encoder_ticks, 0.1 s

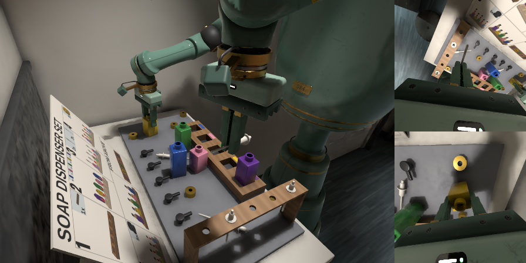R joints 36 32 -38 66 75 -100 34, 481 -339 70, 0 0 -100, 22 -98 0, 41. L joints 106 24 -122 87 -96 77 -125, 489 141 282, 0 1 -100, 34 -94 -1, 3. Torso joints 515. Base. Camera 687 368 493, -42 -73 -54, -88 48 4
2455,2418,1614,2803,2906,912,2430,41,3251,2318,657,3043,952,2925,625,3,515,0,0,2048

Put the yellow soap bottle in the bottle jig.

2455,2421,1615,2811,2910,906,2435,31,3251,2318,657,3043,952,2925,625,0,515,0,0,2048
